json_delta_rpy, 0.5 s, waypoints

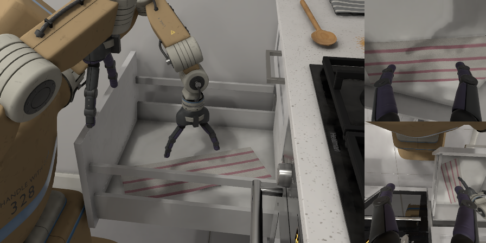R 284 54 834, -3 0 -100, 0 100 0, 126, tips 0 -74 146, 0 74 147. L 424 343 511, -1 1 -100, 93 38 -1, 126, tips 0 75 146, 0 -74 147. Camera 543 -623 1245, -13 83 -55, 99 15 0

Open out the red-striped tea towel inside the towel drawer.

{"right": {"position": {"x": 0.4, "y": 0.4, "z": -0.5}, "rotation": {"roll": 0.0, "pitch": 0.1, "yaw": 0.0}}, "left": {"position": {"x": 0.8, "y": -1.4, "z": -57.6}, "rotation": {"roll": -0.5, "pitch": -0.5, "yaw": 0.5}, "thumb": {"thumb_x": 0.0, "thumb_y": 0.9, "thumb_z": 0.1}, "index": {"index_x": 0.0, "index_y": 0.0, "index_z": -0.1}}}
